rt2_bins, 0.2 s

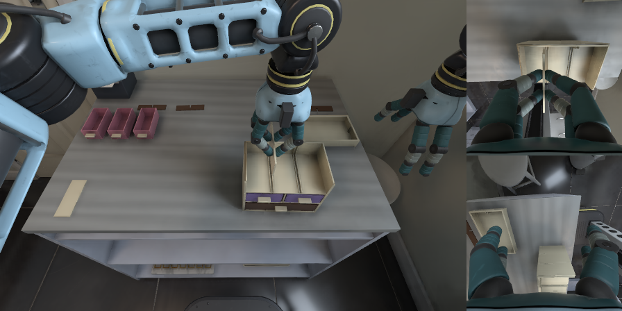R 427 -346 178, 0 0 -100, -100 5 0, 112, tips 19 -71 129, 19 71 129, -19 71 129, -19 -71 129. L 403 -79 201, 0 0 -100, -4 -100 0, 0, tips 18 6 131, 19 -8 131, -19 -7 131, -19 6 131. Base. Head 0 53. Camera 128 -3 524, 60 0 -80, 0 -100 0

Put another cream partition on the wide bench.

0 128 128 128 128 128 128 0 128 128 128 128 128 128 128 128 128 128 128 128 129 157 127 128 128 128 255 128 128 128 128 128 128 128 128 128 128 128 128 128 128 128 128 128
